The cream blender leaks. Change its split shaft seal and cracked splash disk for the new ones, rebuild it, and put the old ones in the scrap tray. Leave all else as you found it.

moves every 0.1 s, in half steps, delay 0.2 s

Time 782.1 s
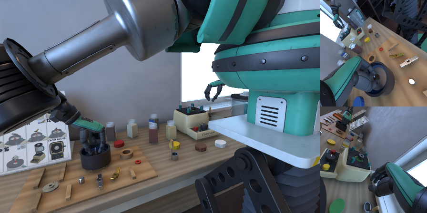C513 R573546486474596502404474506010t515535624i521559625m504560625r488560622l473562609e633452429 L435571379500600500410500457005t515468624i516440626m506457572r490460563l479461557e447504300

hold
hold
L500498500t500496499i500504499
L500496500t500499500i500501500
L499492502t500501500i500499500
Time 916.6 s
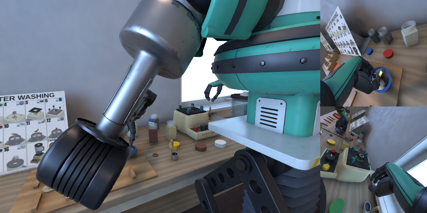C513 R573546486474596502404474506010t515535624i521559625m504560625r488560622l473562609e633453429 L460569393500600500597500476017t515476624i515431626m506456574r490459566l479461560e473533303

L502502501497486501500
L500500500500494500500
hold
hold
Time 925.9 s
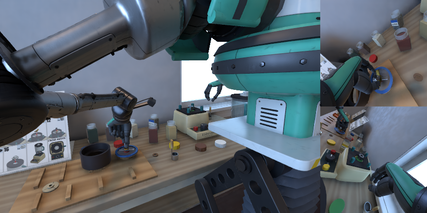C513 R573546486474596502404474506010t515535624i521559625m504560625r488560622l473562609e634453428 L460570392500600500555500416017t515476624i515431625m507457574r490460566l478461560e453510290

L503500499499446502500
L500502500499446502500
L500502500497446501500e538550541
L502504501497448501500e537546545
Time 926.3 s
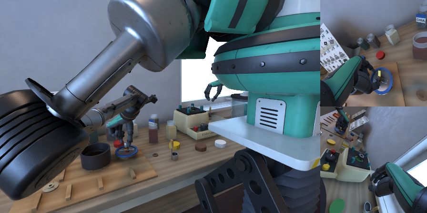C513 R573546486474596502404474506010t515535624i521559625m504560625r488560622l473562609e634453428 L460569393500600500582500443017t515476624i515431625m507457574r490459566l478461560e462523295

L502502501499448502500e536542547
L501504498500450500500
L500500500500460500500
L500500500497472501500
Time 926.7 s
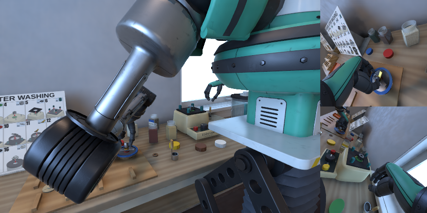C513 R573546486474596502404474506010t515535624i521559625m504560625r488560622l473562609e633453429 L460570393500600500597500477017t515476624i515431625m507457574r490460566l478461560e469531304

L502500501497486501500
L500500500500494500500
L500500500
hold
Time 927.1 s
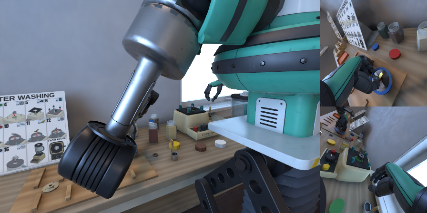C513 R573546486474596502404474506010t515535624i521559625m504560625r488560622l473562609e633453429 L460570393500600499600500494017t515476624i515431625m507457574r490459566l478461560e472534307

hold
L504500498
L507500497
hold
L503500499
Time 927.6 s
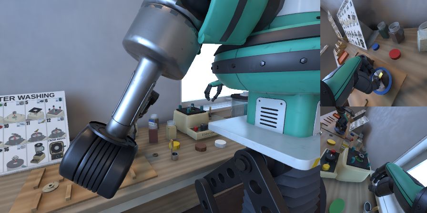C513 R573546486474596502404474506010t515535624i521559625m504560625r488560622l473562609e633453429 L461570393500600500600500494017t515476624i515431625m507457574r490459566l478461560e472534307

hold
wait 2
Lt500495500i500505500
L500500500
Li500505500
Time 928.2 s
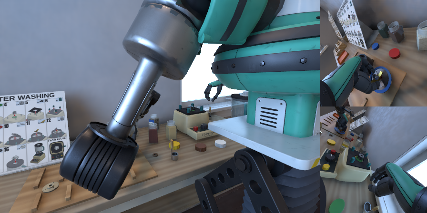C513 R573546486474596502404474506010t515535624i521559625m504560625r488560622l473562609e633453429 L461570393500600500600500494015t515474624i515432625m507457574r490459566l478461560e473534307

Lt500496500i501505500
L500500500500504500500i501505500
L500500500500508500500t500496500i501505500
L500500500500518500500t499496500i500505500
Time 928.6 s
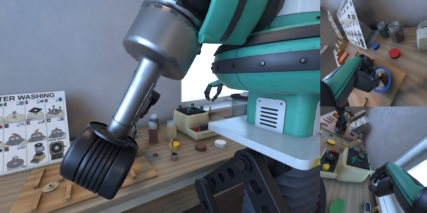C513 R573546486474596502404474506010t515535624i521559625m504560625r488560622l473562609e633453429 L461570393500600500600500493006t516469624i516438626m507456574r490459566l478461560e472534307

L500500500500530500500t499500500i500502500
L498502499500540500500t500495499i500506498m500500499l501499499
L499502497500544500500t501490497i502510496m500500497r500500497l501499498
L499502497500546500500t501485495i502514495l501500497
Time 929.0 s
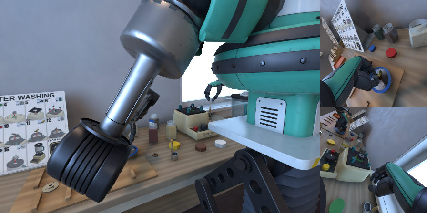C513 R573546486474596502404474506010t515535624i521559625m504560625r488560622l473562609e633453429 L461570393500600500597500475005t515468625i516441626m507456574r490459566l479461559e469531302

L500500500500546500500i502513495m500500497r500500497l500500497
L500500500501544498500i503514495m500500497r500500497
L500500500501544498500m500500497r500500497l500500498
L500500500500546500500t499489497i502512496m500500497r500500497l501499498
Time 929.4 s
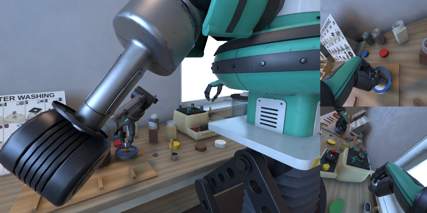C513 R573546486474596502404474506010t515535624i521559625m504560625r488560622l473562609e633453429 L461571392500600500582500442002t516466624i516442625m507456570r490460561l479461556e462523295

L498502499500546500500t499493498i500508498m500500497r500499497l501499498
L498502499501544498500t499494498i500506498m500500497l500499498
L498500499499544497500t499492498i501508498m500500497r500499498
L498500499498546499500t500491498i502510497r500499498l500499498
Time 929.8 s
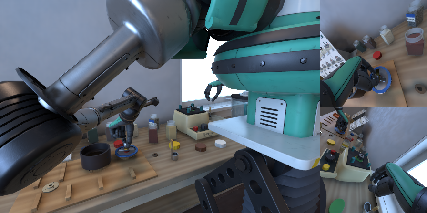C513 R573546486474596502404474506010t515535624i521559625m504560625r488560622l473562609e633453429 L461571392500600500563500422003t516467624i516441626m507456566r490459559l479459553e456513290

L498502499500546500500t500489497i502511496m500499498
L498502499501544498500t500488496i502512495r500499499l500499499
L498502499501544498500t500486495i502513495r500499499
L498502499500546500500i502514495
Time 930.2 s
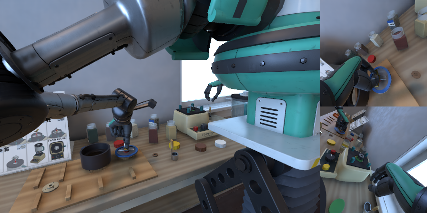C513 R573546486474596502404474506010t515535624i521559625m504560625r488560622l473562609e633453429 L461571392500600499535499406003t516467624i516442625m507455564r490458557l479458551e449501289

L497502501500546500500m500500499
L497500501498544499500
L497502501498544499500
L498502499500544500500
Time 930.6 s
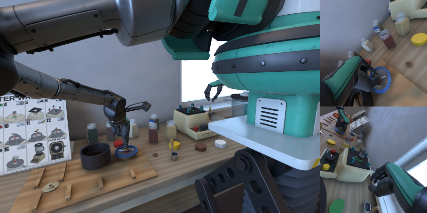C513 R573546486474596502404474506010t515535624i521559625m504560625r488560622l473562609e633453429 L461571392500600499500499400003t516467624i516442625m507455563r490457556l478458551e443489292

L498500499501546498500
L498502499501546498500
L497502501500544500500
L500502500498544499500
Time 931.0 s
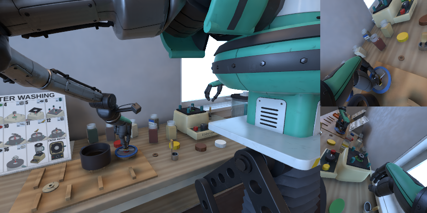C513 R573546486474596502404474506010t515535624i521559625m504560625r488560622l473562609e633453429 L461571392500600499472499404003t516467624i516442625m507455563r490457556l478458551e441485295

L500502500498546499500
L500502500498548499500
L500502500500546500500
L500502500500546500500
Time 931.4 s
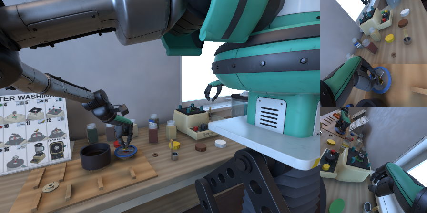C513 R573546486474596502404474506010t515535624i521559625m504560625r488560622l473562609e633453429 L460571392500600499444499417003t516467624i516442625m507455563r490457556l478458551e442491297

L500502500500546500500
L500502500498546499500
L500500500498546499500
L500502500500546500500
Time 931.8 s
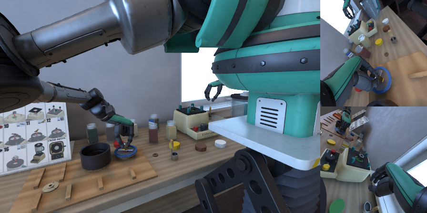C513 R573546486474596502404474506010t515535624i521559625m504560625r488560622l473562609e633453429 L460571392500600499421500439003t516467624i516442625m507455563r490457556l478458551e444499301

L500502500500546500500
L500502500500546500500
L500502500500546500500
L500500500499544502500
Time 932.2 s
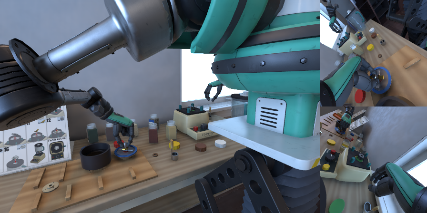C513 R573546486474596502404474506010t515535624i521559625m504560625r488560622l473562609e633453429 L460571392500600500406500467003t516467624i516442625m507455563r490457556l478458551e445505307

L500502500499542502500
L499502502497536501500
L500500500498526499500
L500502500500516500500
